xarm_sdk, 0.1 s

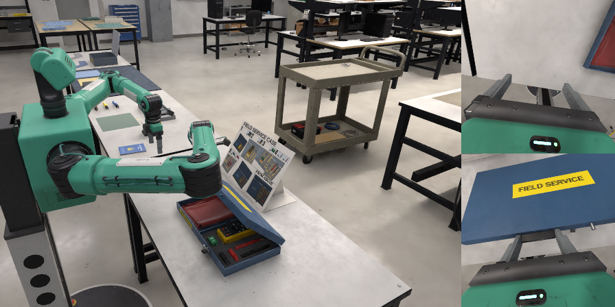R 525 -158 231, 7 -1 -100, 8 -100 1, 70. L 421 224 223, -1 0 -100, 8 -100 0, 110. Base. Camera 113 -1226 942, 38 80 -46, 91 -42 2
right.set_servo_cartesian([525.3, -157.9, 230.7, 179.2, -4.0, 4.9])
right.set_gripper_position(540)
left.set_servo_cartesian([420.5, 224.1, 223.5, 179.9, 0.5, 4.7])
left.set_gripper_position(850)
base.move(0.0, 0.0, 0.0)

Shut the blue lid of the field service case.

right.set_servo_cartesian([508.2, -160.9, 209.9, 179.6, -7.1, 5.4])
right.set_gripper_position(493)
left.set_servo_cartesian([421.4, 224.0, 223.1, 180.0, 0.6, 4.7])
base.move(0.0, -0.2, 0.0)
